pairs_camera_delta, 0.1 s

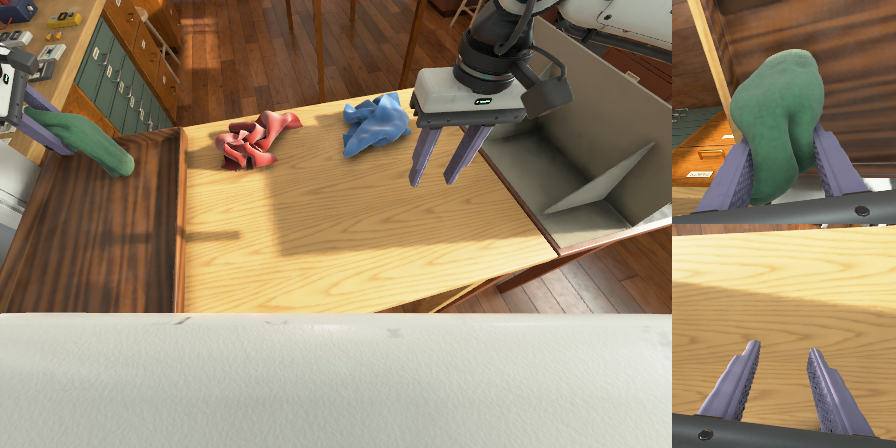R 161 -80 426, 0 50 86, -100 7 -4, 49. L -585 -186 552, -17 30 94, 21 94 -26, 47. Base. Head 0 60. Camera 507, 0 -50 -87

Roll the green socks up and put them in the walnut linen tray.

R: position x=+0 y=+0 z=+0 | L: position x=+15 y=+1 z=+8 rotation rx=-0.2 ry=+0.6 rz=-0.3 grip=-1 | base forward=+0 left=+0 turn_left=+0.0
